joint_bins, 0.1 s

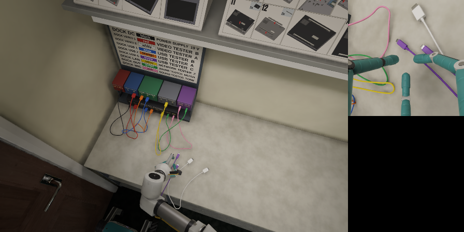R joints 68 57 -109 126 18 -69 -83, 555 -215 55, 57 -6 -82, -81 9 -58, 29, tips 0 -20 199, 18 11 199, -18 10 199. Torso joints 471. Base. Camera 300 -313 1097, 44 15 -88, 34 -94 1

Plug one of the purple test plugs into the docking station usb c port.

128 126 129 121 130 132 127 35 128 130 128 126 127 128 130 127 128 128 128 128 128
